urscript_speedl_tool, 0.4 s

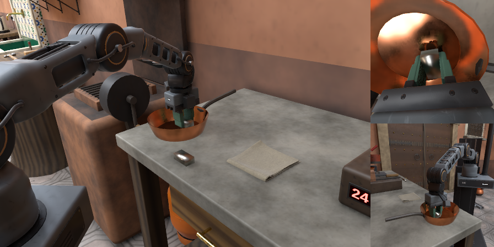R -39 424 971, 0 100 0, 80 -1 60, 27. Camera 452, -3 41 91, 100 8 0

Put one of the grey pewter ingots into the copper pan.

speedl(in_tool([-0.001, 0.002, 0.024, 0.01, 0.00, 0.00]), a=5)
rq_move(145)
